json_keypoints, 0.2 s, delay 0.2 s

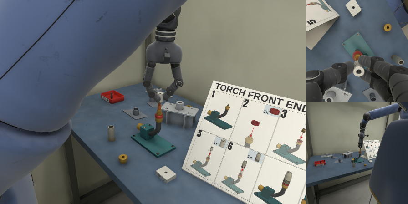R 591 48 211, -1 3 -100, -83 55 3, 7, tips 0 -16 176, 15 11 178, -15 15 179. Camera 177 -515 495, 51 76 -41, 83 -55 2
{"arm": {"points": [592.2, 44.3, 330.5, 601.9, 41.0, 210.2, 579.6, 55.8, 211.0], "thumb": [0.0, -16.1, 176.3], "index": [15.2, 11.2, 177.5], "middle": [-15.2, 15.1, 178.5]}}

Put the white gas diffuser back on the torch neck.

{"arm": {"points": [592.0, 45.2, 308.6, 598.9, 43.9, 188.4, 582.2, 54.9, 189.0], "thumb": [0.0, -9.1, 173.7], "index": [15.2, 7.9, 176.1], "middle": [-15.2, 7.6, 175.7]}}
